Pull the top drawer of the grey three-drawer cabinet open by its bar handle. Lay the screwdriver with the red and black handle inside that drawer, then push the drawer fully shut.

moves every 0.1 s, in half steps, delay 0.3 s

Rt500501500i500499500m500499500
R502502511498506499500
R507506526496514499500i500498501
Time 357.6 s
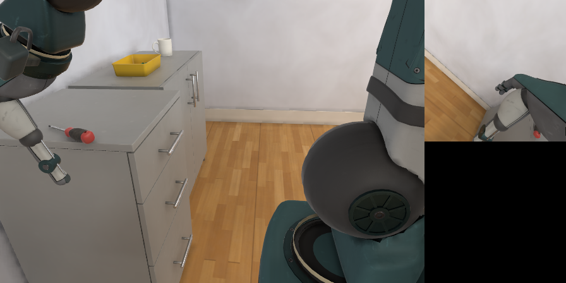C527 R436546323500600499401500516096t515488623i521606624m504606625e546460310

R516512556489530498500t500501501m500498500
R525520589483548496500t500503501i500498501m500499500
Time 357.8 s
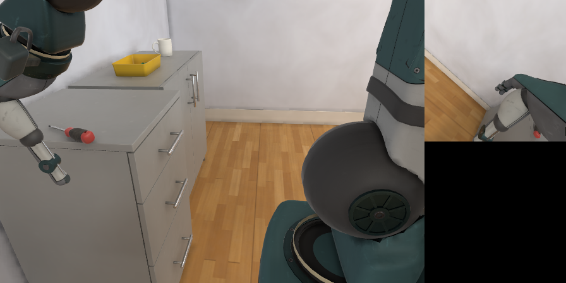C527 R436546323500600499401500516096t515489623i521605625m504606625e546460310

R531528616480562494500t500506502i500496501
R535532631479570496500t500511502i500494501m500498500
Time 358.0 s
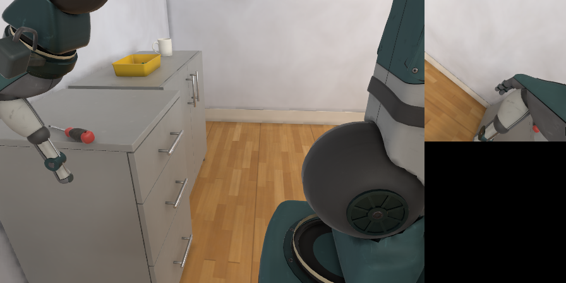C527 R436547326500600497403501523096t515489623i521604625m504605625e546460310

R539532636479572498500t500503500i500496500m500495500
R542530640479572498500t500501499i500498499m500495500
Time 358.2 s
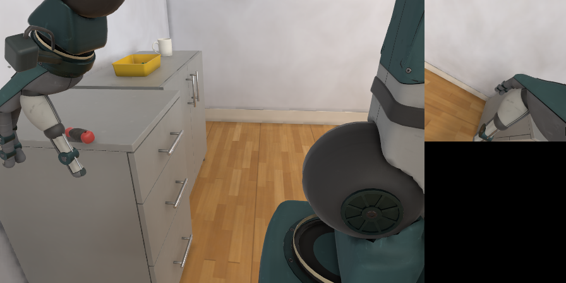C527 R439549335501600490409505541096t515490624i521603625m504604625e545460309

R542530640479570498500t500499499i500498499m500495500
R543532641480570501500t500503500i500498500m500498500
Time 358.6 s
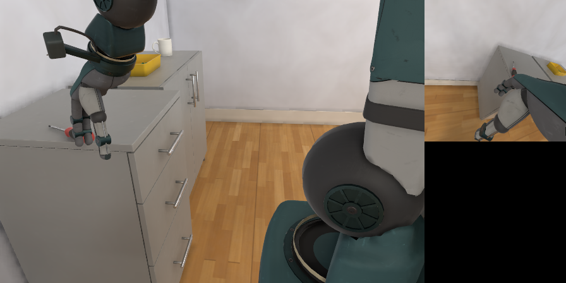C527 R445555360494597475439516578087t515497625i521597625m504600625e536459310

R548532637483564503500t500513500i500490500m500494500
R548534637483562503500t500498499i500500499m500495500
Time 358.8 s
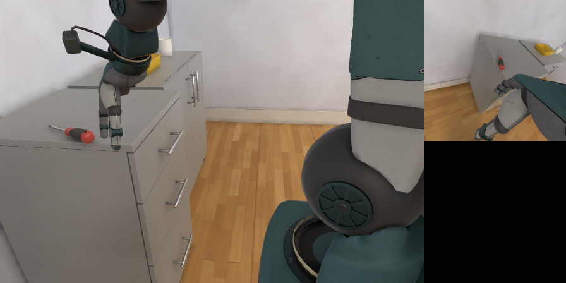C527 R449558373487595471460522589083t515498625i521595625m504598625e530459313

R547534636483562503500t500498499i500499500m500495500
R548534635484562506500t500498499i500499500m500499500
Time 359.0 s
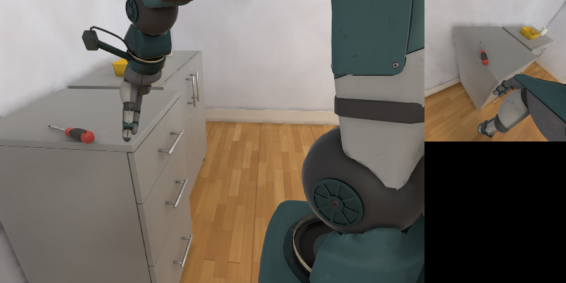C527 R453561386478592468481528594072t515506625i521590626m504595625e525459319

R547536632484562506500t500502500m500499500
R544538630484560506500t500511500i500493500m500497500
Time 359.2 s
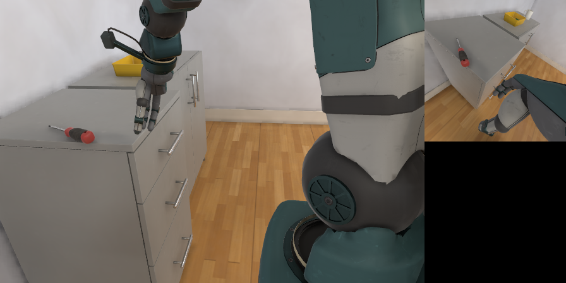C527 R456564400470590468501534594067t515508625i521588625m504591625e521461326

R542542629484562506500t500503500i500497500m500495500
R539546626481564507500t500502500i500497500m500495500
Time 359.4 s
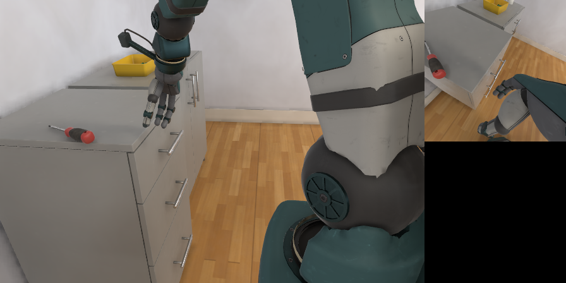C527 R460568413462587470521540589068t515506624i521587625m504591625e517463335

R535550624481566507500t500501500i500498500m500495500
R532556622479568506500t500503500i500497500m500495500
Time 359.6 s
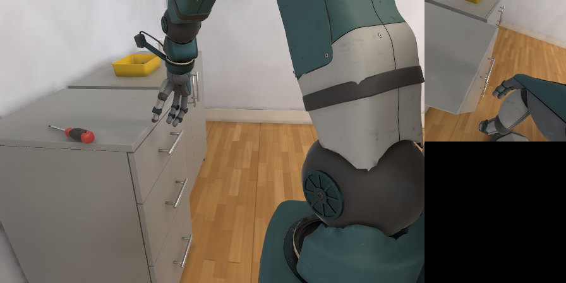C527 R463571426454585473538546580060t515511624i521583625m504589625e514467345

R527562616479570506500t500504500i500495500m500495500
R519570606479574503500t500504500i500495500m500495500
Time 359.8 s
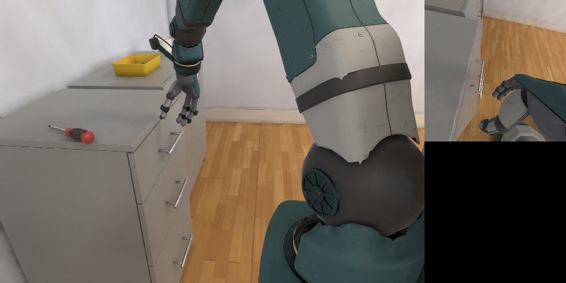C527 R467576438447582479554552566058t515511624i521583625m504586625e512473355

R508574587479574503500t500504500i500495500m500495500
R499574564479572498500t500504500i500496500m500495500
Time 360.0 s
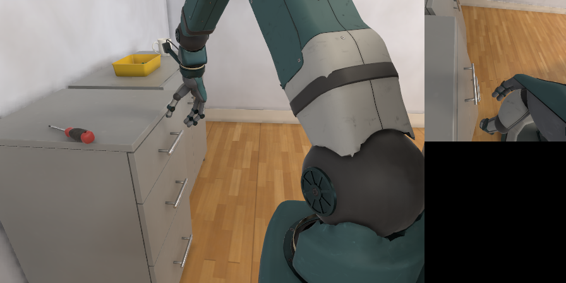C527 R470582451441580486567557547053t515513624i521581625m504582625e511480365

R491562539482558498500t500502500m500499500
R488544518489540498500t500511498i500492498m500497499
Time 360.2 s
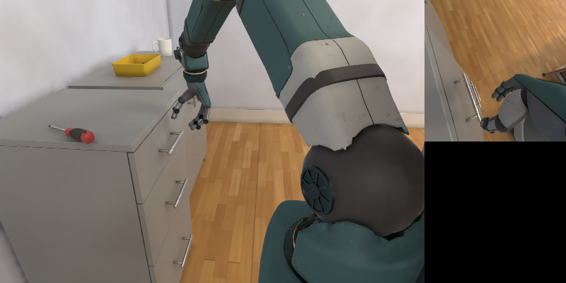C527 R471589462438579496576561524048t515515624i521577626m504579625e509490375

R491524506496522499500t500499500i500499500m500499500
R497510501t500506499i500496499m500496499
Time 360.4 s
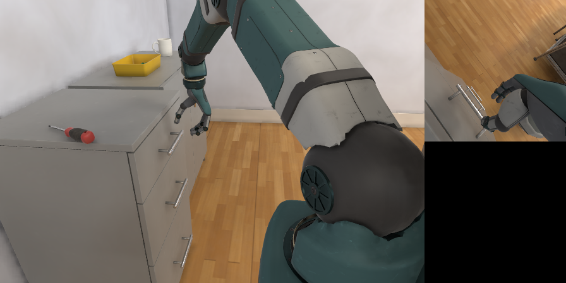C527 R471596468439579505579561500043t515518624i521575626m504576625e507501382

Rt500496501i500504501m500499501
hold
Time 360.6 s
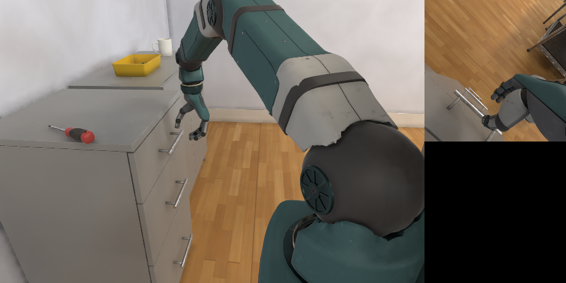C527 R470600469440580508579560490040t515520624i521573625m504576625e505509386

R500498500500500500500t500498501i500502501m500500501
R496504499m500499500
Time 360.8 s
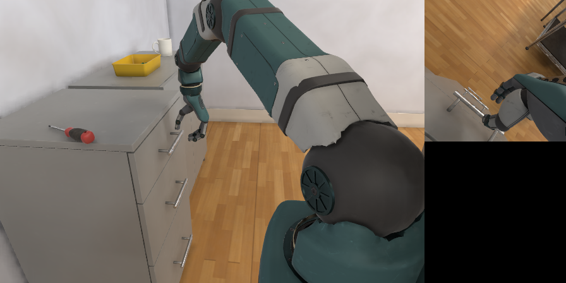C527 R469601469441580510579560487035t515522624i521571625m504574625e505510386

R489510502t500502500i500498500m500498500
R481522504t500505499i500497499m500498499
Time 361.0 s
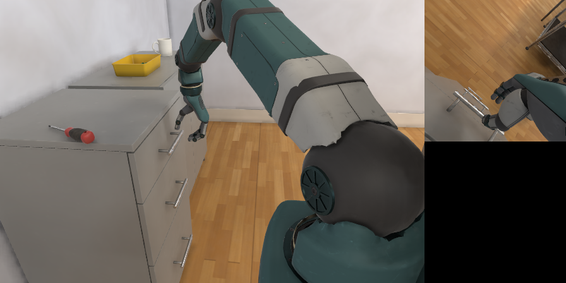C527 R469601469441580510579560487039t515520624i521574625m504574626e505510386

R473534508t501513497i500491498m500495498
R468540508t500504500i500497500m500498500
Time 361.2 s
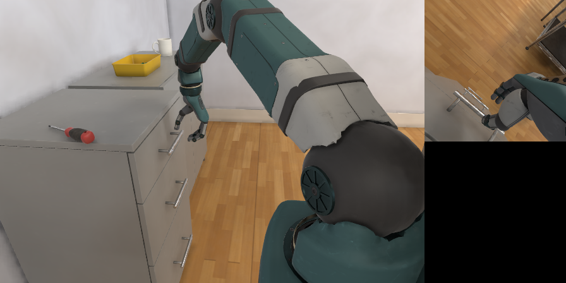C527 R469601469441580510579560487038t515520625i521573626m504574626e505510386

R467540507t500510498i500493499m500496499
R473532504t499497501i500502501m500501501
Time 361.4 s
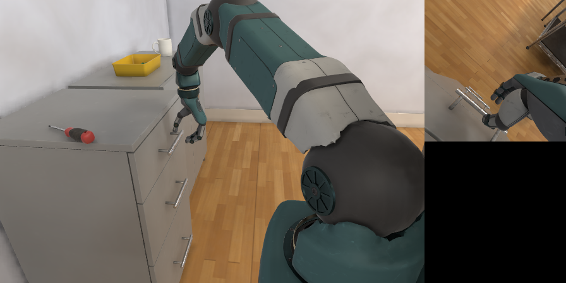C527 R467603470441580510579560487035t515522624i521572625m504572625e504512387

R481524504t500506499i500495499m500497500
R489514502t500495502i500503501m500501501
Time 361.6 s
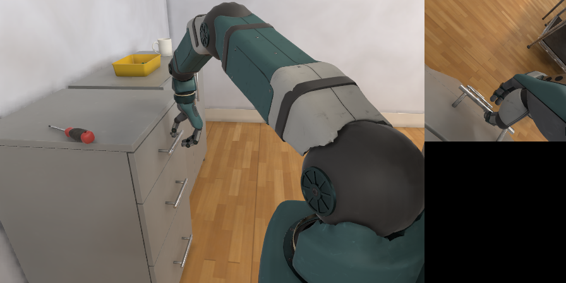C527 R463608471441580510579560486025t516528623i521567625m504570625e502517388

Rt500504499i500497499m500498499
Rt500495501i500503501m500499500
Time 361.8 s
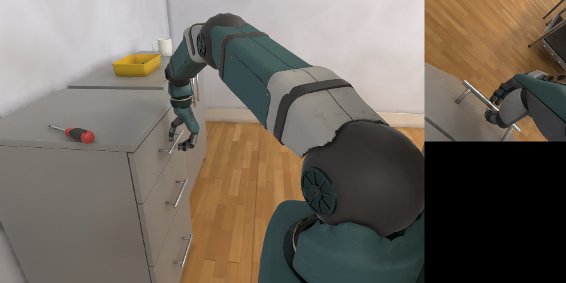C527 R461612471441580510579560486023t515530623i521566625m504569625e500521389

Rt500499500i500501500m500499500
Rt500501501i500498501m500497501
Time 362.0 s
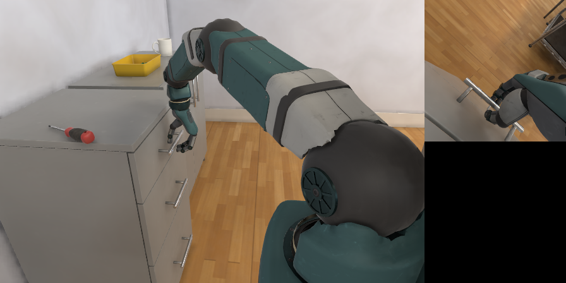C527 R460613471441580510579560487022t515530624i521566625m504569625e500524389

Ri500496500m500496500
Rt500503500i500496500m500495500
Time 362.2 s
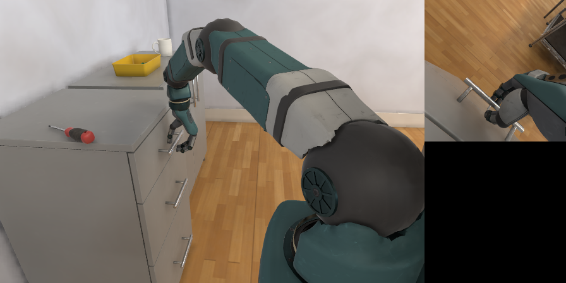C527 R460613471441580510579560487022t515529624i521566625m504568625e499524389

Rt500504500i500495500m500495500
Rt499504500i500495500m500496500
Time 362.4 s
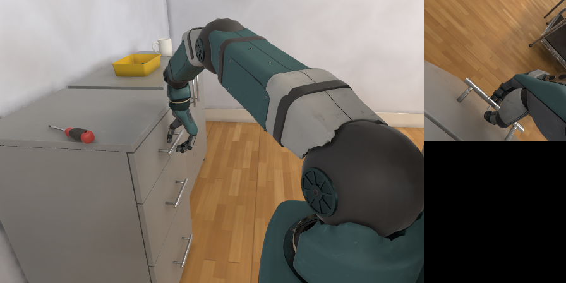C527 R460613471441580510579560487023t515529624i521566625m504567625e500523389

Ri500495500m500495500
Rt500504500i500495500m500495500
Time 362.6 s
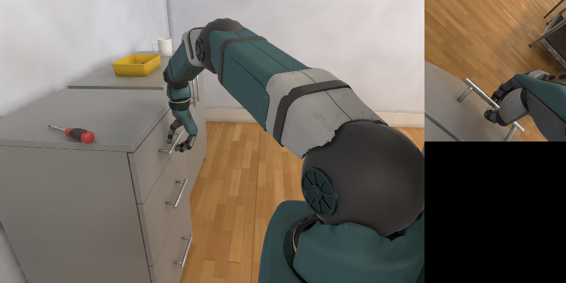C527 R460613471441580510579560487017t516531624i521563625m504564625e500523389

Rt500504500i500495500m500495500
Rt500504500i500495500m500495500
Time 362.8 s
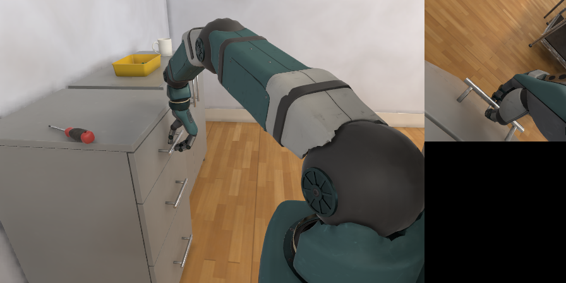C527 R460613471441580510579560487011t515534624i521559625m504560625e500523389

Rt500504500i500495500m500495500
Rt500504500m500495500
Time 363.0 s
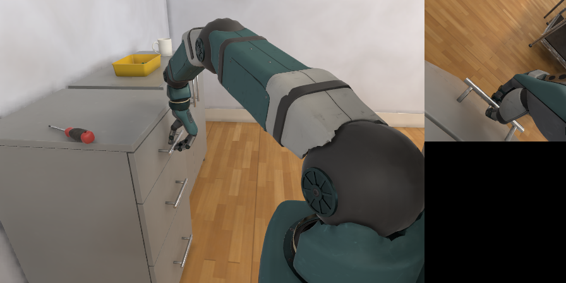C527 R460613471441580510579560487007t515535624i521557625m504558625e500523389

R500500500t500501500i500498499m499500500
Rt501510496i499491496m500498498
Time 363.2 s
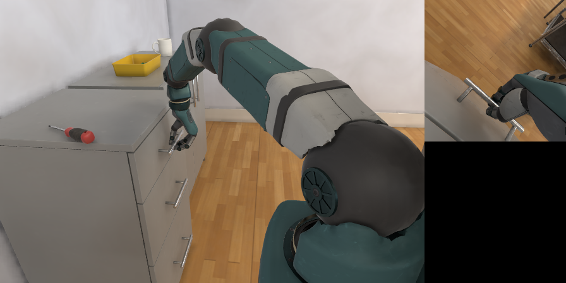C527 R460613471441580510579560487001t515538624i521554626m504554625e500523389

Rt502520491i499485493m500495496
Rt503526488i498482492m501493496
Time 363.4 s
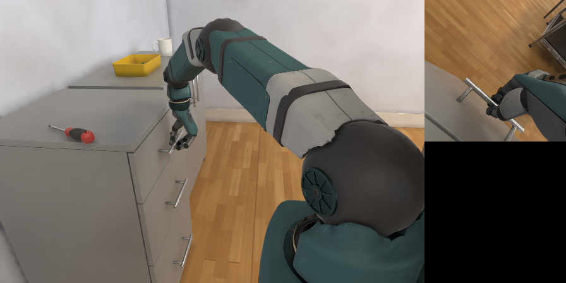C527 R460613471441580510579560487000t515539625i521554626m504551625e500523389

Ri498483492
hold
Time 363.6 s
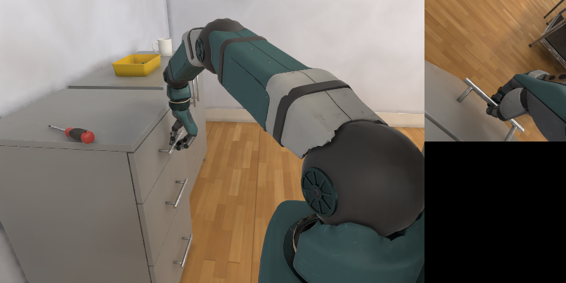C527 R460613471441580510579560487000t515540624i521552625m504551624e500524389

hold
Ri499483492
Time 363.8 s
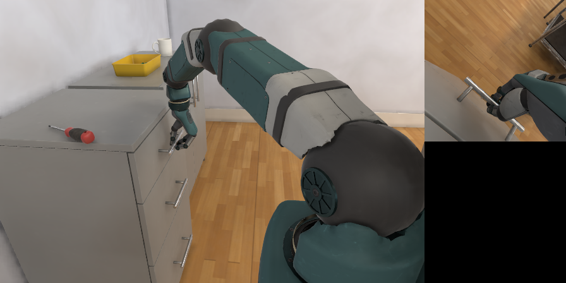C527 R459613471441580510579560486000t516542623i523551625m504548623e499524389

hold
hold
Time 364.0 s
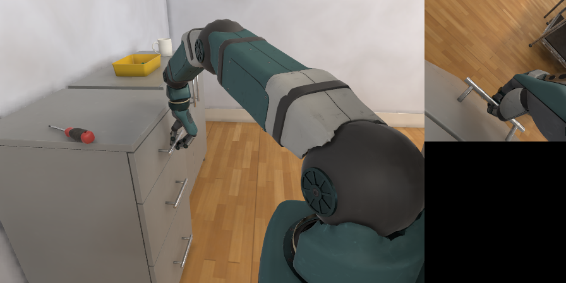C527 R459613472441580510579560487000t515542623i520551625m505548623e499524389

R508498498m500496498
R517498497
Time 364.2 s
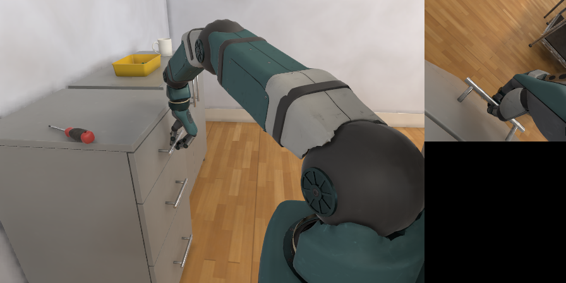C527 R459613472441580510579560487000t515542623i521551625m505548623e499524389

R535498494
R554498490
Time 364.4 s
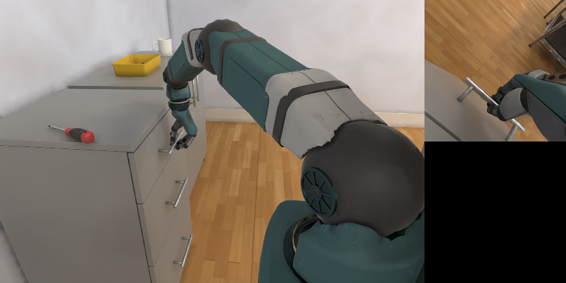C527 R459613471441580510579560487000t515542623i521551625m505548623e499524389

R581498486
R596498485
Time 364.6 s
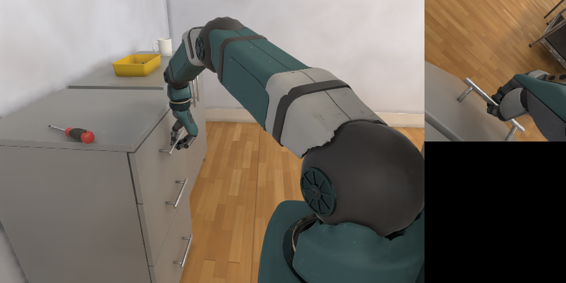C527 R460613471441580510579560487000t515541624i521550625m505548623e500523389

R605498483
R610498482
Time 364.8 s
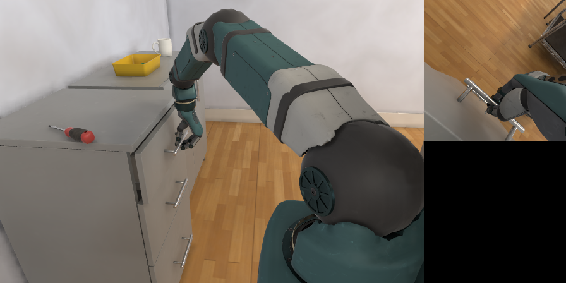C527 R466613470441580510579560487000t515541624i521550625m505547623e502520389

R610498482
R610498482
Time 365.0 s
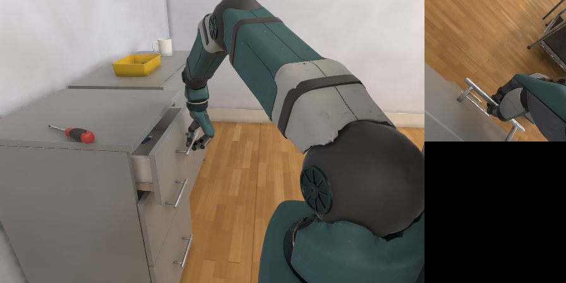C527 R476613469441580510579560487000t515541624i521550625m505547623e506514388

R610498482
R610498482
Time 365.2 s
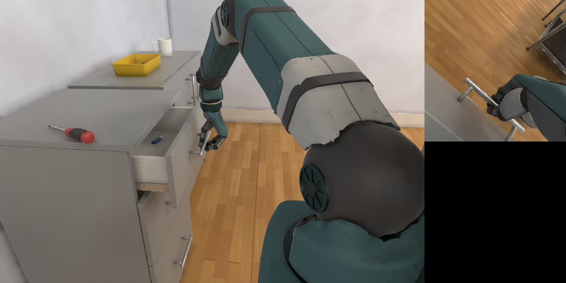C527 R486613467441580510579560487000t515541624i521550625m505547623e511509388

R610498482
R610498482
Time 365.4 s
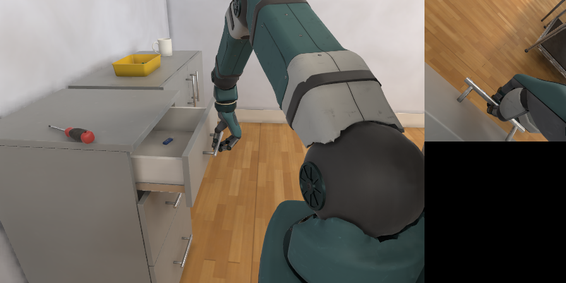C527 R497613465441580510579560487000t515541624i521550625m505547623e517506387

R610498482
R609498481t504525488
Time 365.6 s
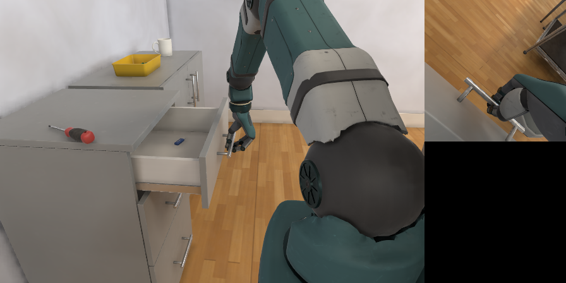C527 R508613463441580510579560487000t515541624i521550625m505547623e522503387

R608498482
R605498483
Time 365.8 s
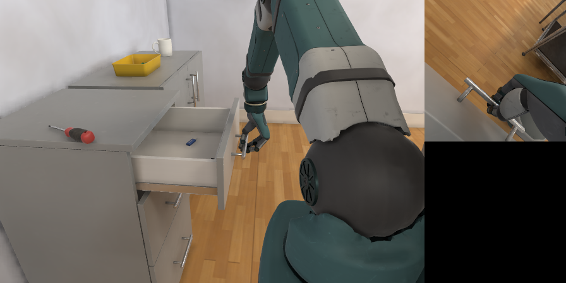C527 R518613462441580510579560487000t515542624i521550625m505547623e527501386

R596498485
R584498486
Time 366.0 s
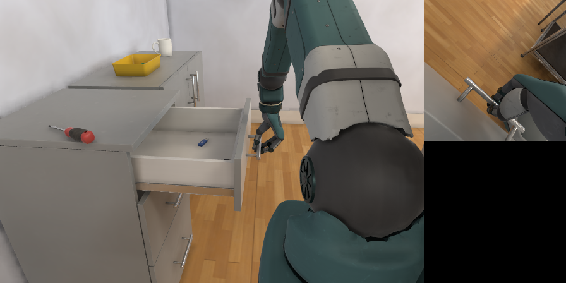C527 R529613460441580510579560487000t515542623i521550625m505547623e533499385

R560498489
R539498492
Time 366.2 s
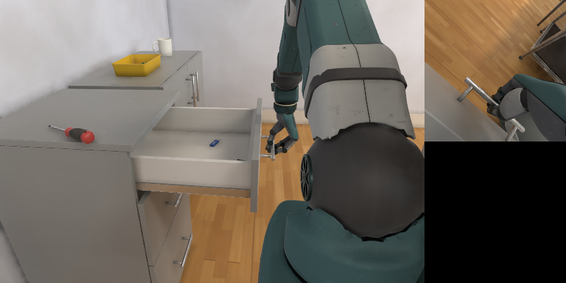C527 R539613458441580510579560487000t515542623i521550625m505547623e538499384

R521498497t504523489i498483492
R511498498
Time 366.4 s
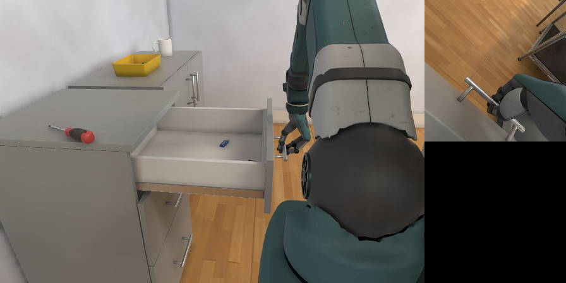C527 R547613457441580510579560486000t515542623i521550625m505547623e542498384

hold
hold
